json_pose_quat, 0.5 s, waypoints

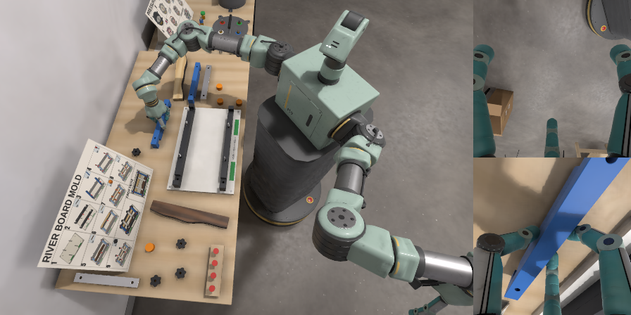R 524 -437 33, 0 0 -100, -77 63 0, 35, tips 0 -26 147, 22 13 147, -22 13 147. L 186 579 312, 0 0 -100, 0 -100 0, 142, tips 0 82 147, 71 -41 147, -71 -41 147. Base. Camera 564 320 1002, -22 -37 -90, -84 54 -1
{"right": {"position": [0.524, -0.437, 0.033], "rotation": [0.001, 0.429, -0.903, -0.001], "gripper": 0.035, "thumb": [0.000, -0.026, 0.147], "index": [0.022, 0.013, 0.147], "middle": [-0.022, 0.013, 0.147]}, "left": {"position": [0.186, 0.579, 0.312], "rotation": [0.000, 1.000, 0.000, -0.001], "gripper": 0.142, "thumb": [0.000, 0.082, 0.147], "index": [0.071, -0.041, 0.147], "middle": [-0.071, -0.041, 0.147]}, "base": [0.000, 0.000, 0.000]}

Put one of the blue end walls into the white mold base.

{"right": {"gripper": 0.002, "thumb": [0.000, 0.002, 0.133], "index": [-0.008, -0.005, 0.128], "middle": [0.008, -0.004, 0.129]}, "left": {"rotation": [0.001, 1.000, 0.000, -0.001]}}
